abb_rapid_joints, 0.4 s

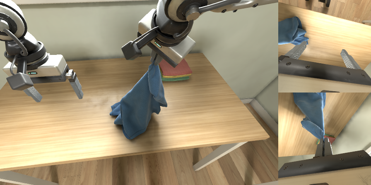R joints 119 34 -102 124 -99 80 -42, 422 -86 1120, 51 0 -86, 62 68 38, 3. L joints 125 49 -125 119 -73 74 -120, 382 203 1042, 0 0 -100, 0 100 0, 110. Torso joints 461. Base. Head -6 49. Camera 118 -8 1331, 66 -6 -75, -10 -100 0
T_ROB_R: MoveAbsJ [119.0,33.5,-101.7,124.2,-98.5,80.3,-41.7], vmax, fine, tool0;
T_ROB_R: g_MoveTo 2.8;
T_ROB_L: MoveAbsJ [125.3,48.7,-125.0,118.5,-73.0,73.7,-119.7], vmax, fine, tool0;
T_ROB_L: g_MoveTo 110.0;
Set_torso [461.1];
Set_base [0.0,0.0,0.0];
Set_head [-5.6,48.7];

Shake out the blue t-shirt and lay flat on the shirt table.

T_ROB_R: MoveAbsJ [125.8,34.1,-96.3,119.0,-90.1,83.9,-38.2], vmax, fine, tool0;
T_ROB_R: g_MoveTo 5.2;
T_ROB_L: MoveAbsJ [125.4,48.8,-124.9,118.5,-73.0,73.8,-119.7], vmax, fine, tool0;
Set_base [-0.1,0.0,0.0];
